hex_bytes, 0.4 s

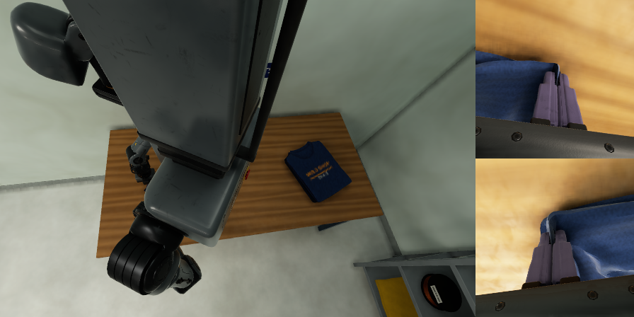R -403 1224 438, -8 100 -3, 96 8 25, 5. L -354 1225 226, -8 100 -1, -96 -8 -25, 4. Base. Camera 1271, 7 89 44, 100 -8 0

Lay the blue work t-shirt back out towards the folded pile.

80B8B766779B78B7FFF6980A73966A8847A17FAF71800800800
